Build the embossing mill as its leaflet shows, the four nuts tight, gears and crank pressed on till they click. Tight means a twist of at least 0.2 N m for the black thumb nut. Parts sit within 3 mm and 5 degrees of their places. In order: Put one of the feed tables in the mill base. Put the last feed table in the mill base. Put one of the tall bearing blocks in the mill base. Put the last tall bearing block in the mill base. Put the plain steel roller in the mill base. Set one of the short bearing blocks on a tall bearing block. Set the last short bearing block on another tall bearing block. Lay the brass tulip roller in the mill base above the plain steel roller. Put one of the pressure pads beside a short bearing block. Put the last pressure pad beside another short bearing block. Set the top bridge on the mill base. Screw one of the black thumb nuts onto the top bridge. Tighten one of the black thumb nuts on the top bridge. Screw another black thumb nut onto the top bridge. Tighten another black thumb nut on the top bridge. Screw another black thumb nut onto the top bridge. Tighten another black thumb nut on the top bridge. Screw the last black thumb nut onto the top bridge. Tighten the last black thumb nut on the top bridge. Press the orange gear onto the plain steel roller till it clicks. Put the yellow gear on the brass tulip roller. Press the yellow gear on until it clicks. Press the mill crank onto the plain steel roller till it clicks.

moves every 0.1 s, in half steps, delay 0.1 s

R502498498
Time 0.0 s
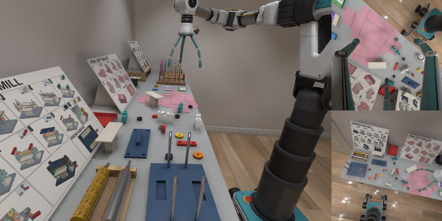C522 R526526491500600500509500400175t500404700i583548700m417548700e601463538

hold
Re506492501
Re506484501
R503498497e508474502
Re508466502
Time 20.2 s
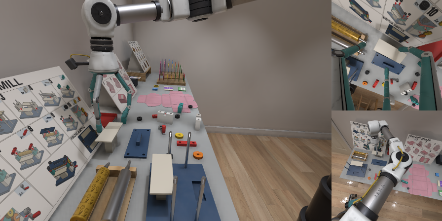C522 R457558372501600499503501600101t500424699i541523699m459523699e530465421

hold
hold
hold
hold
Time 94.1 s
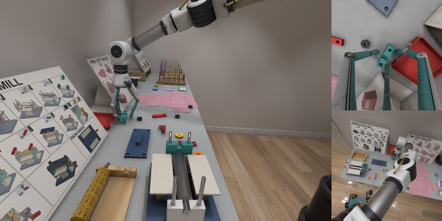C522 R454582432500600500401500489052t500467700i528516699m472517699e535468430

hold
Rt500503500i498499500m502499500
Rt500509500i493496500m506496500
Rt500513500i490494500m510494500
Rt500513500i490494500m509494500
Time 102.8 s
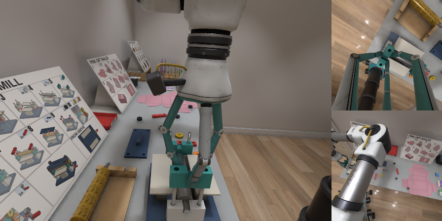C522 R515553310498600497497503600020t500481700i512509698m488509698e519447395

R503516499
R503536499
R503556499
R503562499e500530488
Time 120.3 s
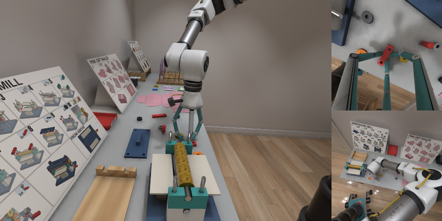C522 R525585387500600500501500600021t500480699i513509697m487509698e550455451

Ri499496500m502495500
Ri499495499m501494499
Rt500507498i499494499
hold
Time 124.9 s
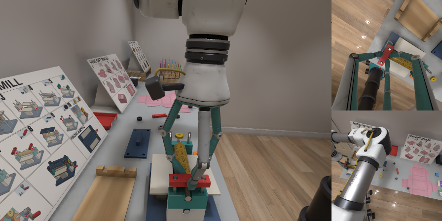C522 R515554310499600496497504600019t500480699i511509698m489509698e520450395

R505500498
R504500500
hold
R502502501
R503504499
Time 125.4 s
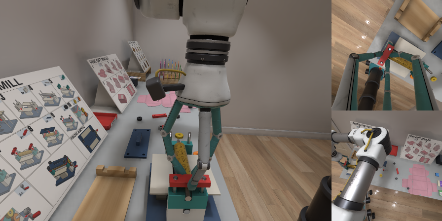C522 R515554310499600496497504600019t500480699i511509698m489509698e520450395

hold
hold
hold
R503508499
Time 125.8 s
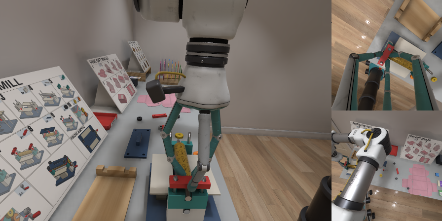C522 R515555310499600496497504600019t500480699i511509698m489509698e520450395

R503516499
hold
R503508499
hold
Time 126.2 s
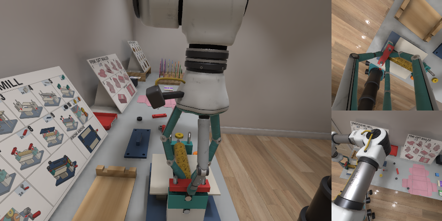C522 R515557310499600496497504600019t500480699i511509698m489509698e520451395

R503500499
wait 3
Rt500505499i498497499m502496499
Rt500502500i499499500m501499500
Rt500499500i501500500m499500500
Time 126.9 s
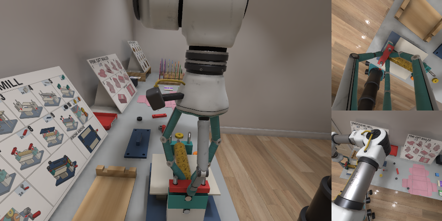C522 R515558310499600496497504600019t500480699i511509698m489509698e520451395

Rt500499500i501501500m499501500
Rt500498500i502501500m498501500
Rt500498500i503501500m497501500
Rt500495499i507503500m493503500
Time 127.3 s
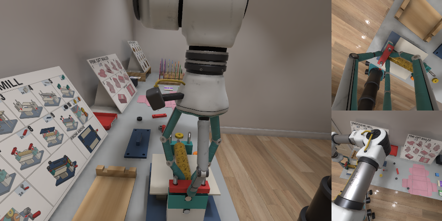C522 R515558310499600496497504600023t500478700i512510698m488510698e520451395

Rt500490500i512505501m487505501
Rt500493500i511505501m488505501
Ri508503501m492503501
Rt500499500
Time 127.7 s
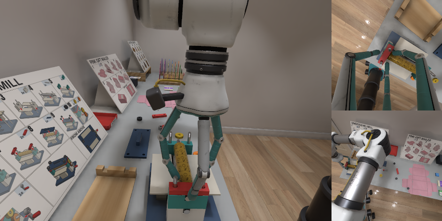C522 R515558310499600496497504600045t500469699i523515699m476515699e520451395

hold
R503494499m499500500
R501470503500502500500
R500442512500506500500
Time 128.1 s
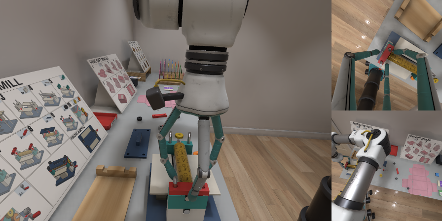C522 R515557310499600496497504600050t500468699i527516699m473516699e520451395

R497426539500524500500e509458555
R493428571499544497500e518458585
R488448605500564496500e528468611
R485470628500578496500e539480626
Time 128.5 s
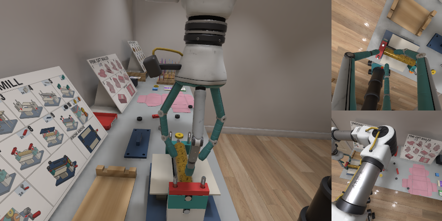C522 R514547317498600496511504599050t500468699i527516699m473516699e521446401

R483488644502586496500
R483496648502590496500
R483498648502590496500
R483498648502590496500
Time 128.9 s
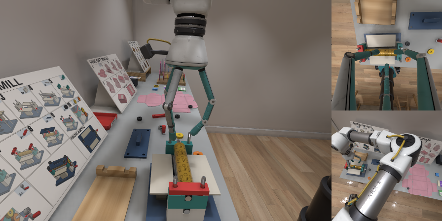C522 R511545339499600496555504584050t500468699i527516699m473516699e528444421

R482498650502592496500
R482496650502592496500
R482496650502592496500e587502604
R482496650502590496500
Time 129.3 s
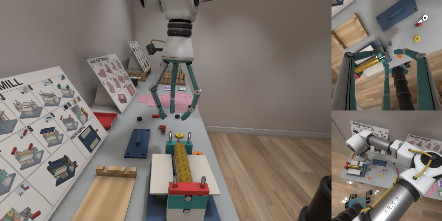C522 R508545363499600497588502547050t500468699i527516699m473516699e540445441

R483498648502590496500
R483498648501590498500
R482498650503592499500
R482498650503592499500
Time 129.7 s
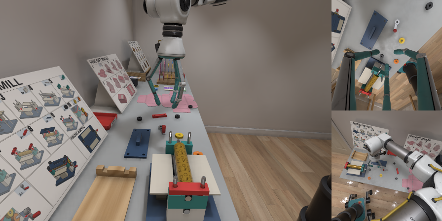C522 R505545386500600497600500500050t500468699i527516699m473516699e554446455

R482498650504592497500
R482498650501590498500
R481496649503590499500
R482498650503590499500
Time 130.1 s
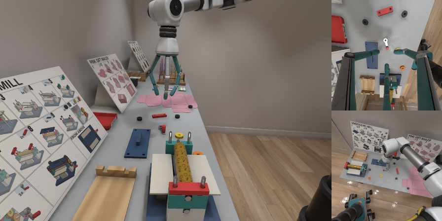C522 R502545410500600498587499451050t500468699i527516699m473516699e568447464

R483504648503590499500
R483514644503588499500
R486544627503578499500
R488578602502564501500
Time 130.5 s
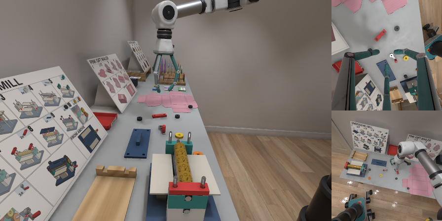C522 R499547434500600499554499416050t500468699i527516699m473516699e577448468

R493612567502542501500
R496628537
R501620514502510501500
R503598504
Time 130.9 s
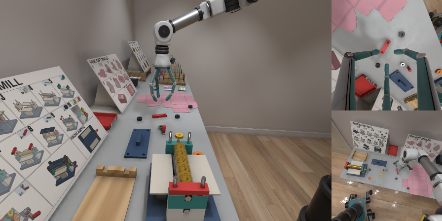C522 R497564445501600500534499406050t500468699i527516699m473516699e574449467

R504562502
R504532500
hold
hold
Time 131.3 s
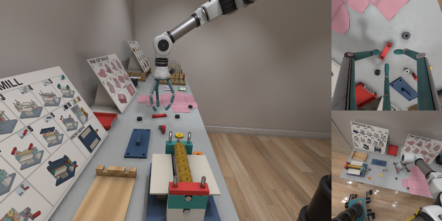C522 R497574445500600500532500405050t500468699i527516699m473516699e569451465

hold
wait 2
R503522499500498500500
R504544500
R504558500
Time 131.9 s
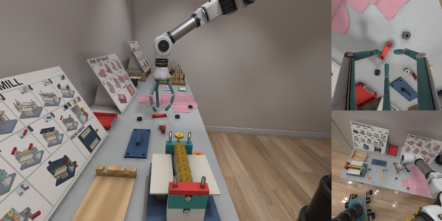C522 R497575445500600500533500406050t500468699i527516699m473516699e569451464

R504552502
R503534499
R503516499
hold
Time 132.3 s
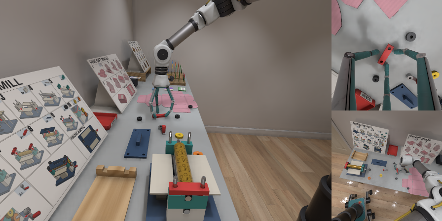C522 R497584446501600500533500406050t500468699i527516699m473516699e565454462

hold
hold
hold
Rt500505500i496497500m505497500
Rt500511500i491494500m509494500
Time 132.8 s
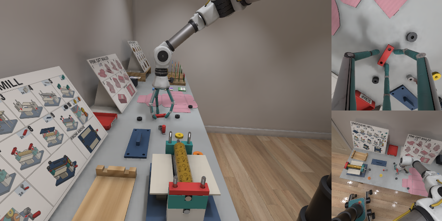C522 R497585446500600500533500406050t500468699i527516699m473516699e564454462

Rt500512500i490494500m510494500
Rt500511500i490494500m509494500
Rt500504499i495497499m506497499
Rt500507498i492495497m509495497
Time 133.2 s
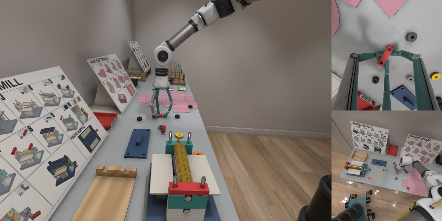C522 R497585446500600500533500406026t500480700i516510700m483510700e564454462

Rt500506497
Rt500509498i493494498m506493498
Rt500510498i497494499m502494499
Rt500509498i499494499m501494499
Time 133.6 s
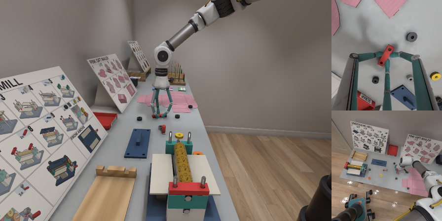C522 R497585446500600500533500406018t500481699i511509698m489509698e564454462

Rt500508498i499493499m500493499
hold
hold
R505470496i500493499m499493499
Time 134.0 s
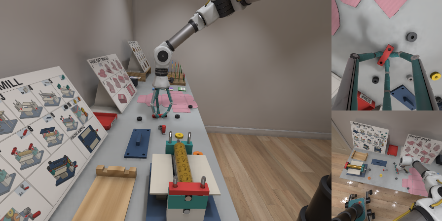C522 R497585446500600500533500406019t500480700i511509698m489508698e564454462

R504442489
R507414465499502502500
R515402440500504500500i501493499
R519412406500508500500
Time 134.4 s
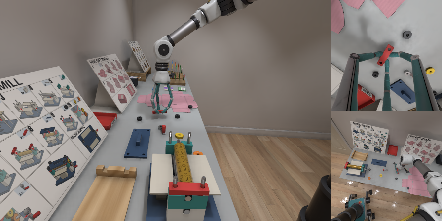C522 R498577443500600500533500406019t500480700i511508698m488508698e568452464

R523428383501510498500
R526446368501512498500
R527454362500512500500
R529458359500514500500
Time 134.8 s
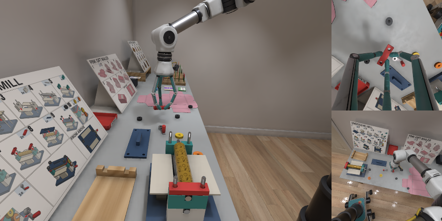C522 R501566425500600500528500404019t500480700i512508698m489508698e569450465

R529458359500514500500
R529458359498514499500e446498466
R527458358498512499500
R527458358500512500500
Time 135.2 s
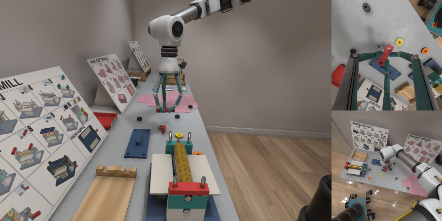C522 R504560403500600500520500402019t500480700i512508698m489508698e563450461

R529458359500512500500
R529460359501512498500
R529460359498514499500t500510496e430496437
R529460359498514499500e427492429
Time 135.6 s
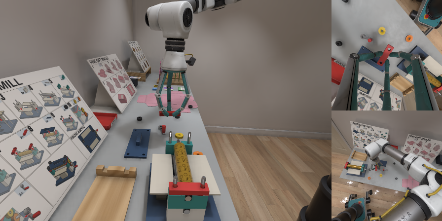C522 R508554381500600500514500401019t500480700i512508698m489508698e552450453

R528458360498512499500
R528460365500512500500
R525466375500510500500
R520484401500508500500
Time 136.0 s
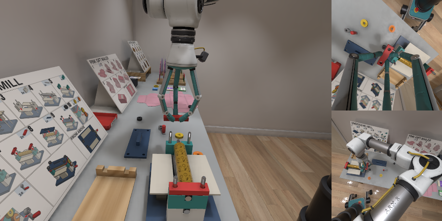C522 R512548359500600500507500400019t500480699i512508698m489508698e540448441

R517504432500506500500
R511512463
hold
hold
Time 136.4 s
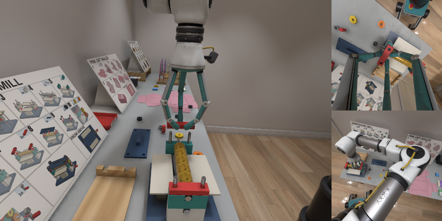C522 R514548348500600500504500400019t500480699i512508698m489508698e533449431

hold
hold
R504504497
R505512496501500503500
R505518496
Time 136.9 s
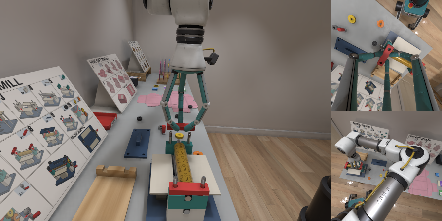C522 R514549348500600500504500400019t500480699i512508698m488508698e533449430

R505520496
R504520497
R503520499
R501516498
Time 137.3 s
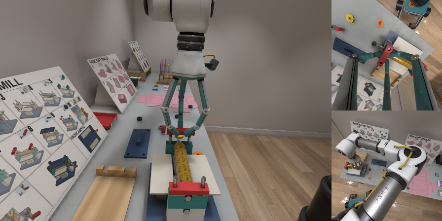C522 R514552348499600500504500400019t500480699i512508698m488508698e532451429

R501512498
hold
R504502497
R505500498e500494500
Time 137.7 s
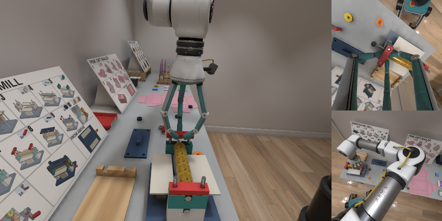C522 R514554348499600500503500400019t500480699i512508698m488508698e532452429

R507500499
R504500500
hold
R502500501
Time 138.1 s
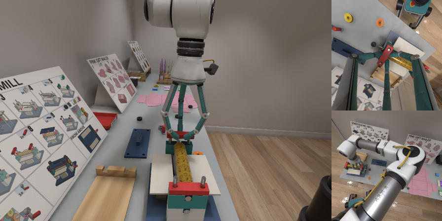C522 R514555348499600500504500400019t500479699i512508698m488508698e532451429

R503502499
hold
hold
hold
